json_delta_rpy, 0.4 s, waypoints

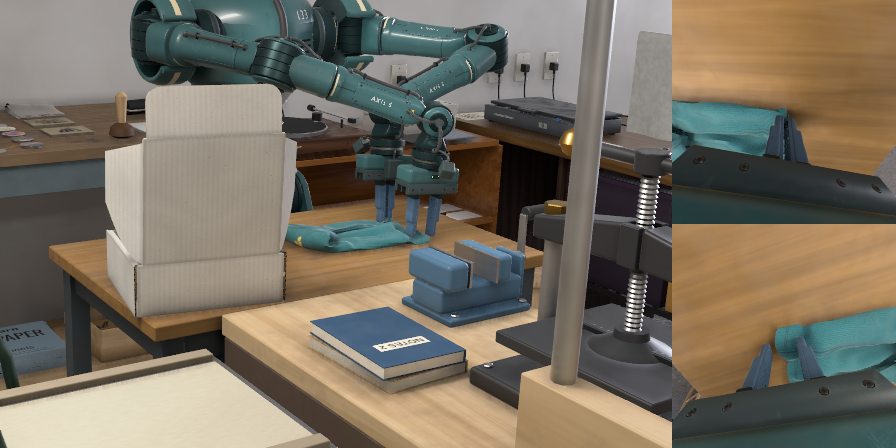R 488 105 22, -1 -7 -100, -7 -100 7, 34. L 375 104 19, 13 -9 -99, 21 97 -6, 4. Base. Camera 1969 -1110 561, -79 55 -27, 56 83 4

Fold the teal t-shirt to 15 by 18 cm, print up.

{"right": {"position": {"x": 0.0, "y": 0.0, "z": -4.0}, "rotation": {"roll": 0.9, "pitch": -0.2, "yaw": 0.0}}, "left": {"position": {"x": 0.2, "y": 0.5, "z": -0.3}}, "base": {"forward": -0.3, "left": -0.4, "turn_left": 0.0}}
